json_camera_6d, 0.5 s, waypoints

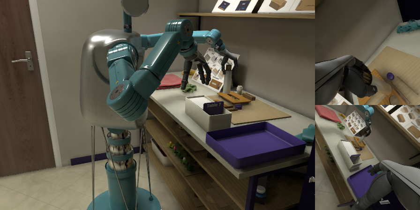R 137 -78 945, 0 94 34, 76 -22 62, 96, tips 15 -12 123, 21 106 124, 4 106 125. L 410 -189 1473, 0 94 34, -98 6 -17, 35, tips 16 -20 124, 21 -70 125, 4 -70 125. Base. Camera 1375, 0 -94 -34
{"right": {"position": [0.137, -0.078, 0.945], "rotation": [-0.655, -0.256, 0.711, 0.756, -0.222, 0.616], "gripper": 0.096, "thumb": [0.015, -0.012, 0.123], "index": [0.021, 0.106, 0.124], "middle": [0.004, 0.106, 0.125]}, "left": {"position": [0.410, -0.189, 1.473], "rotation": [0.184, 0.337, -0.923, -0.983, 0.064, -0.172], "gripper": 0.035, "thumb": [0.016, -0.020, 0.124], "index": [0.021, -0.070, 0.125], "middle": [0.004, -0.070, 0.125]}, "base": [0.000, 0.000, 0.000]}

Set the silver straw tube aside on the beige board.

{"right": {"position": [0.137, -0.078, 0.945], "rotation": [-0.655, -0.256, 0.711, 0.756, -0.223, 0.615], "gripper": 0.096, "thumb": [0.015, -0.012, 0.123], "index": [0.021, 0.106, 0.124], "middle": [0.004, 0.106, 0.125]}, "left": {"position": [0.467, -0.139, 1.379], "rotation": [0.183, 0.333, -0.925, -0.983, 0.059, -0.173], "gripper": 0.020, "thumb": [0.016, -0.037, 0.120], "index": [0.020, -0.059, 0.122], "middle": [0.004, -0.064, 0.123]}, "base": [0.000, -0.001, 0.000]}
